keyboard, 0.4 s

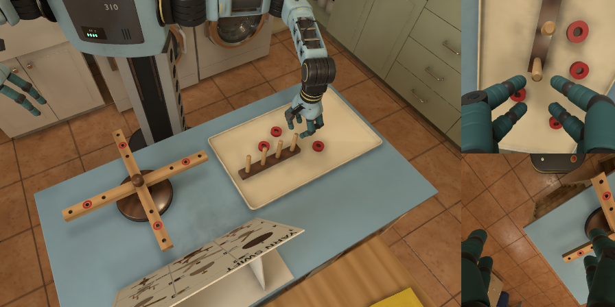R -527 582 526, 0 100 0, 100 0 -6, 112, tips 19 -66 131, 19 66 131, -19 66 131, -19 -66 131. L 218 765 602, 0 100 0, -67 0 74, 26, tips 19 21 131, 19 -21 131, -19 -21 131, -19 21 131. Base. Camera 1689, 0 83 55, 100 -1 0

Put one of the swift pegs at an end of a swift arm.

L> d2 f34 s1 x1
